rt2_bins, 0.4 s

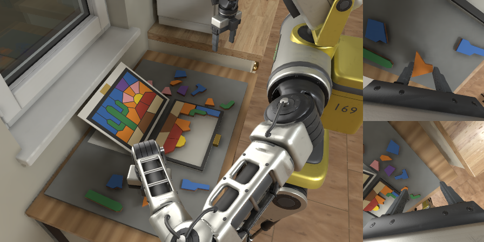R 300 -329 201, 0 0 -100, -50 -87 0, 81. L 342 289 63, 0 0 -100, -97 -23 0, 49. Base. Camera 132 637 839, 22 -63 -75, -94 -33 0

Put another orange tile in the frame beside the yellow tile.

0 128 128 128 128 128 128 67 126 98 132 128 128 187 148 128 128 128
